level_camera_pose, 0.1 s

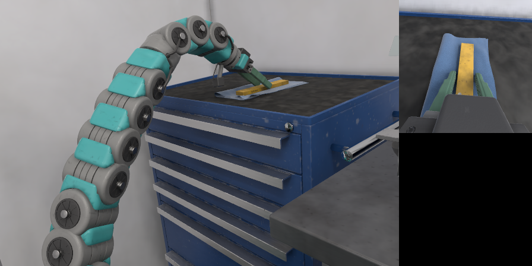R 168 190 1038, 63 64 43, 56 0 -83, 38. Camera 1170, -3 30 95, 99 11 0
R542548509563564543556500417038

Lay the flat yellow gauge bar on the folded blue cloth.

R542548509563564543556500417050
